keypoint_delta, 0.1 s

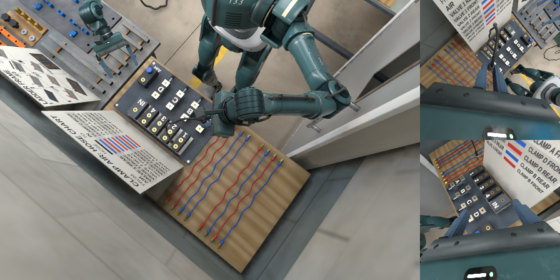R -337 966 470, 35 68 -65, -88 -1 -48, 96. L -12 754 203, -46 88 5, 7 -2 100, 14. Base. Camera 1208, 0 98 19, 100 0 0

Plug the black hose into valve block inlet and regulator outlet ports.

R498507496493507509514508509 L486503518492495497490494525 B500500500
